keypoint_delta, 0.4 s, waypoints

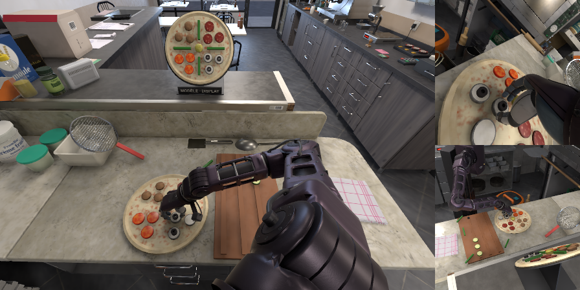R -142 597 276, 0 100 0, -100 0 2, 30, tips 12 18 105, 20 61 106, 5 61 106, -9 35 51, -18 34 46. Base. Head -48 44. Camera 630, 0 70 71, 100 0 0

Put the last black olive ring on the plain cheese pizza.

R503481499494501500503501500t500500500i500499500m500500500r500500504l501499503 B500500500
